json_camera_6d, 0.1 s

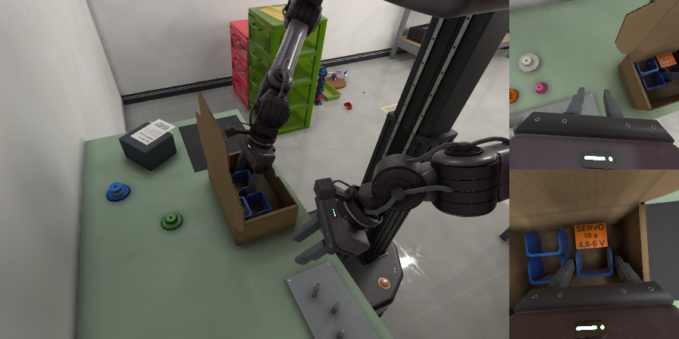R -26 25 774, -32 77 56, -37 -64 67, 77. L 85 143 522, -58 60 55, -3 -69 72, 36. Base. Camera 1396, 0 -72 -69
{"right": {"position": [-0.026, 0.025, 0.774], "rotation": [-0.872, -0.010, -0.490, -0.370, -0.642, 0.672], "gripper": 0.077}, "left": {"position": [0.085, 0.143, 0.522], "rotation": [-0.816, -0.398, -0.419, -0.033, -0.692, 0.721], "gripper": 0.036}, "base": [0.000, 0.000, 0.000]}

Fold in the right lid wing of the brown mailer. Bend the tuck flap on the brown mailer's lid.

{"right": {"position": [-0.025, -0.015, 0.741], "rotation": [-0.836, 0.028, -0.549, -0.449, -0.609, 0.653], "gripper": 0.076}, "left": {"position": [0.086, 0.143, 0.522], "rotation": [-0.817, -0.398, -0.418, -0.033, -0.691, 0.722], "gripper": 0.036}, "base": [0.000, 0.000, 0.000]}
